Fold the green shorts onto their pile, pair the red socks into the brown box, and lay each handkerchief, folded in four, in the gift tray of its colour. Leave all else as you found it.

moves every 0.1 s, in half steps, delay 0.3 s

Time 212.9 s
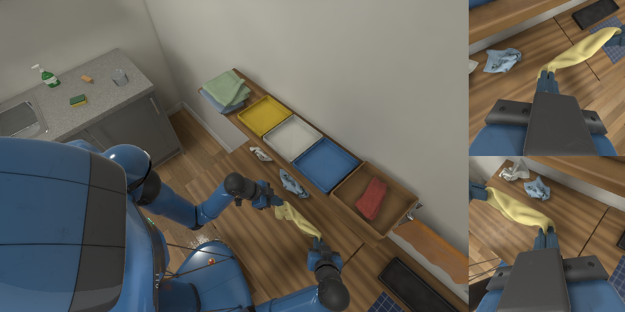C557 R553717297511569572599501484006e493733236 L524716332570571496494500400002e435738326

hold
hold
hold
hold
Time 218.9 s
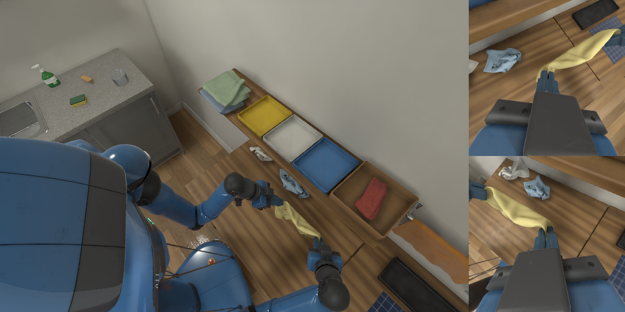C557 R553717297511570571599500484006e493733236 L524716332570571496494500400002e435738326

R499494504502500500500 L500498498
R496488512504500499500 L503496496500500498500
R494482517504502499500 L507496495
R493476523506504499500 L509494495500500498500
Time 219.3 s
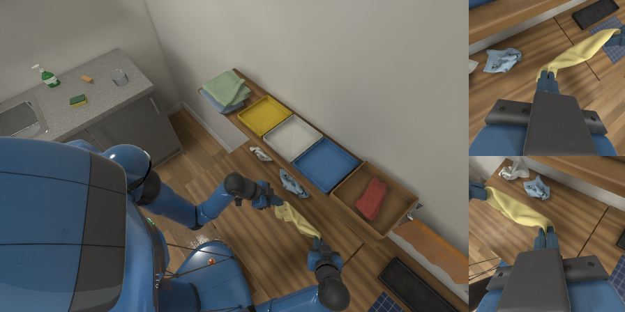C557 R553717297511569571599501484006e493733236 L524716332570571496494500400002e435738326

R490470527508502497500 L511494493
R490466527508502497500 L511496491500498498514
R490466527510504499500 L511498489500498498504
R488464527510504499500 L509498489498500498511
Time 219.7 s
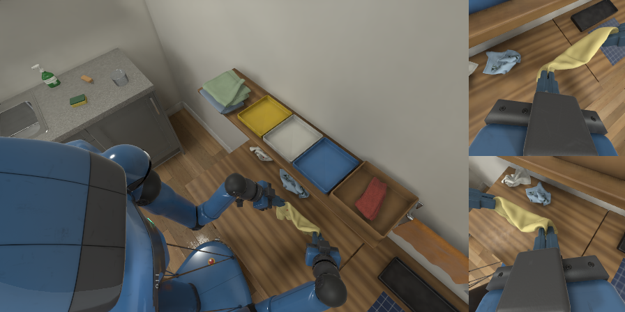C557 R551713301513566574598500483006e493733238 L526715331571570496494500400002e436738326

R489462525508502497500 L509500489
R491462523508502497500 L507502491500500498516
R491464519508504497500 L507502491
R492468517508504499500 L507504491500500498522
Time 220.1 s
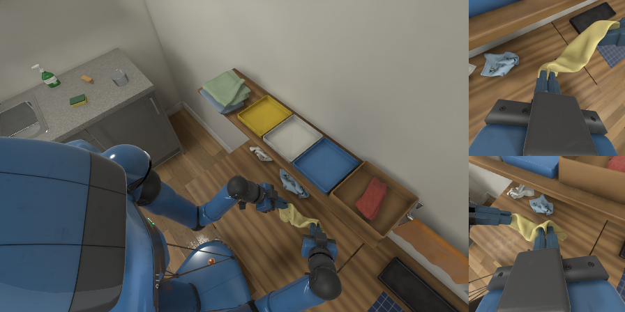C557 R549705307516561578598500480006e494732240 L528715329572569496495500400009e438737326

R494476513506502499500 L505504493
R495484507504500499500 L503502496500500498500
R497492504 L500500498
hold
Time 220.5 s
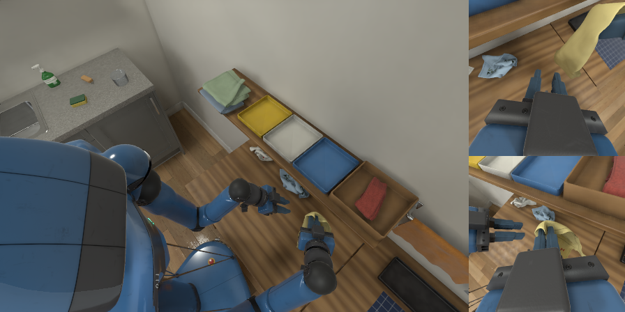C557 R547698311518556581597500478006e496731243 L530716327573568497495500400025e437737325

R500498500
hold
R500498500 L494504501500502500500
L487508504500502500509
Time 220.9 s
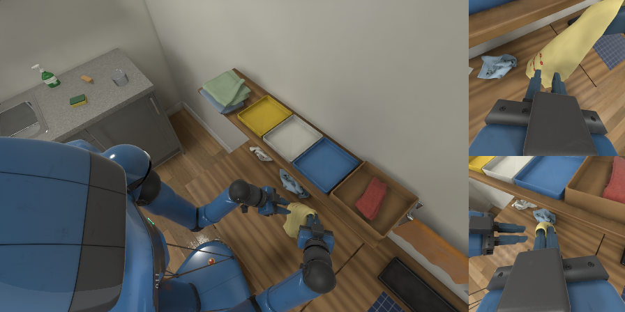C557 R547696312519555581598500478006e496730243 L530716326574568497495500400025e437738325

R502496502502500500500 L477512507500504498500
R503494504 L469518508498506498516
R504494503502500498500 L469526504498506498500
R502494502 L472534496501508496500
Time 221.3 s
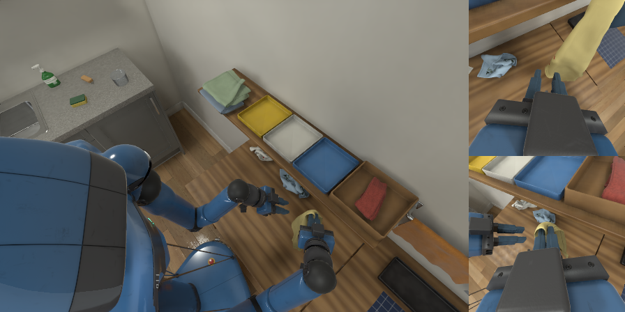C557 R547696312519555582598500478006e497730244 L529717327574568496494500400025e435738325

R500494500 L477538489501508494500
R500494500 L484540486499508494505
L488542484499508494500
R500498500 L490544485499506494500
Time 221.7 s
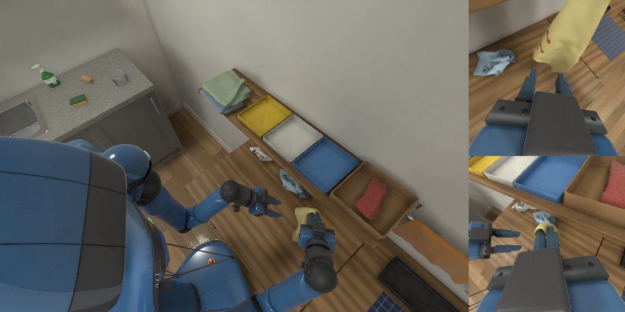C557 R548695313519554582598500478006e497730244 L522724327575566491488500401041e423740324

R500496500 L490546485499506494500
L492544485499508494500
L496540487499508494500
R500498498 L498536488499506496504
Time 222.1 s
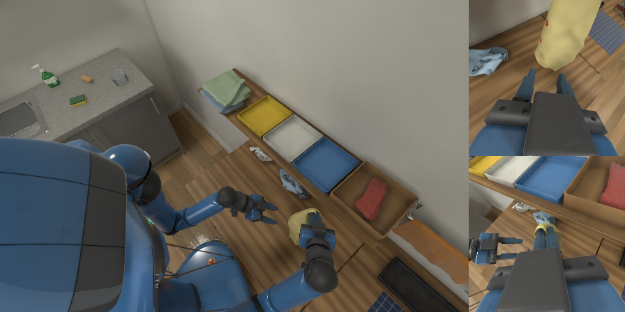C557 R548694313519554582598500478006e498729244 L520733324577562487483500401046e409740322

L499530490
R500498500 L501520494500502498500
hold
hold
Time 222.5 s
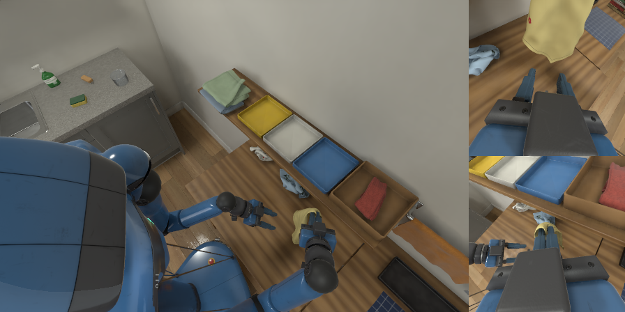C557 R548694312519554582598500478006e498729244 L519742321579559482478500402046e400738321

hold
L500500500
hold
hold
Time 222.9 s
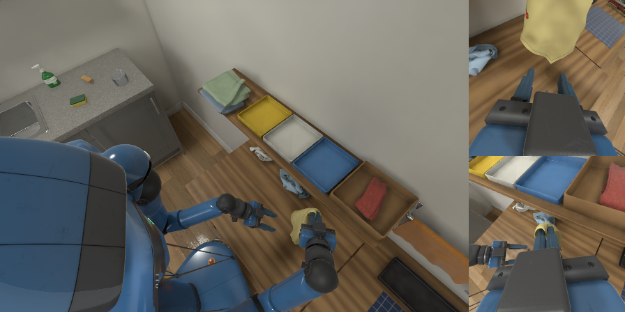C557 R548694313519554582598500478006e498729244 L519744320579559482478500403050e398738321

hold
hold
hold
hold
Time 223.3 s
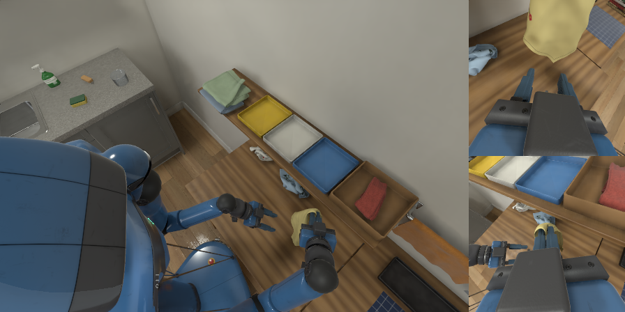C557 R548694312519554582598500478006e498729244 L519744320579559482478500403050e398738321

hold
hold
hold
hold
